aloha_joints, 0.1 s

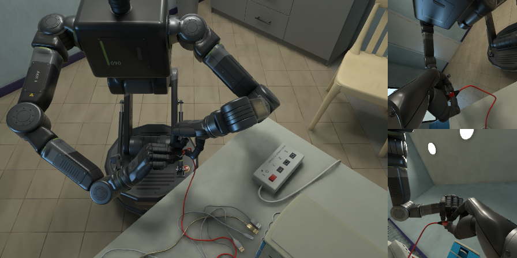R joints 81 8 -98 63 -148 -64 -139, 472 185 174, -16 98 -15, -18 12 98, 0, tips 15 39 124, 17 55 125, 7 44 66, -10 40 59, -21 40 53. L joints 59 45 -24 102 109 -99 -84, 458 192 164, 30 -34 -89, 60 80 -10, 6, tips 18 -29 107, 18 -56 109, 6 -44 68, -10 -41 60, -21 -40 54. Torso joints 181. Camera 942 224 826, -65 1 -76, 1 100 0
[1.037, 0.783, -0.416, 1.780, 1.910, -1.723, -1.467, 0.06, 0.018, -0.029, 0.107, 0.018, -0.056, 0.109, 0.006, -0.044, 0.068, -0.010, -0.041, 0.060, -0.021, -0.040, 0.054, 1.420, 0.143, -1.705, 1.108, -2.585, -1.125, -2.424, 0.00, 0.015, 0.039, 0.124, 0.017, 0.055, 0.125, 0.007, 0.044, 0.066, -0.010, 0.040, 0.059, -0.021, 0.040, 0.053, 0.181]

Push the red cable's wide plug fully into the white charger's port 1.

[1.036, 0.783, -0.416, 1.780, 1.911, -1.723, -1.467, 0.10, 0.018, -0.026, 0.107, 0.019, -0.058, 0.109, 0.006, -0.044, 0.067, -0.010, -0.041, 0.060, -0.021, -0.041, 0.054, 1.420, 0.143, -1.705, 1.108, -2.585, -1.125, -2.424, 0.00, 0.016, 0.043, 0.123, 0.017, 0.051, 0.124, 0.007, 0.044, 0.067, -0.010, 0.042, 0.059, -0.021, 0.041, 0.053, 0.181]
